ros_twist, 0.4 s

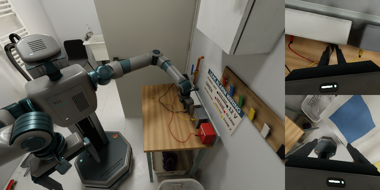R 512 -101 349, 0 0 -100, 0 -100 0, 128. L 461 670 38, 7 20 -98, 94 -33 0, 26. Base. Camera 816 -8 848, -60 44 -66, 65 76 -8

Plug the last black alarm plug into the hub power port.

right_twist: {linear: {x: 0.000, y: 0.000, z: 0.000}, angular: {x: 0.00, y: 0.00, z: 0.00}}
right_gripper: {position: 0.128}
left_twist: {linear: {x: 0.002, y: 0.006, z: -0.038}, angular: {x: 0.00, y: 0.00, z: 0.00}}
left_gripper: {position: 0.026}
cmd_vel: {linear: {x: 0.000, y: 0.000}, angular: {z: 0.000}}
